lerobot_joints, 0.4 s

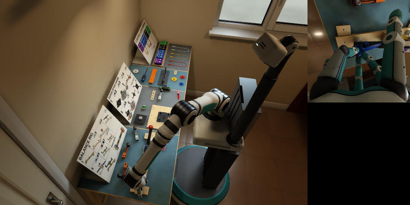R joints -54 58 74 -13 65 -154, 442 435 121, -1 -35 -94, -82 -53 21, 10, tips 0 -12 146, 99 -32 141, 8 11 146, -8 11 146, -89 -29 145. Torso joints 780. Base. Camera 279 887 1378, 12 -64 -76, -98 -19 1
{"j1.pos": -53.6, "j2.pos": 57.9, "j3.pos": 74.4, "j4.pos": -12.6, "j5.pos": 65.0, "j6.pos": -154.1, "grip.pos": 6, "thumb_x.pos": 0.0, "thumb_y.pos": -11.8, "thumb_z.pos": 146.3, "index_x.pos": 99.1, "index_y.pos": -32.0, "index_z.pos": 140.6, "middle_x.pos": 7.6, "middle_y.pos": 10.6, "middle_z.pos": 145.9, "ring_x.pos": -7.9, "ring_y.pos": 10.9, "ring_z.pos": 146.3, "little_x.pos": -89.0, "little_y.pos": -29.3, "little_z.pos": 145.1, "t1.pos": 780.0, "forward.pos": 0.0, "left.pos": 0.0, "turn_left.pos": 0.0}

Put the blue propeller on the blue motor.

{"j1.pos": -53.6, "j2.pos": 57.9, "j3.pos": 74.5, "j4.pos": -12.8, "j5.pos": 64.5, "j6.pos": -149.3, "grip.pos": 0, "thumb_x.pos": 0.0, "thumb_y.pos": 2.2, "thumb_z.pos": 138.0, "index_x.pos": 101.1, "index_y.pos": -32.7, "index_z.pos": 139.5, "middle_x.pos": 1.5, "middle_y.pos": -0.2, "middle_z.pos": 139.0, "ring_x.pos": -0.4, "ring_y.pos": -0.4, "ring_z.pos": 138.9, "little_x.pos": -89.1, "little_y.pos": -29.4, "little_z.pos": 145.0, "t1.pos": 779.9, "forward.pos": 0.0, "left.pos": 0.0, "turn_left.pos": 0.0}
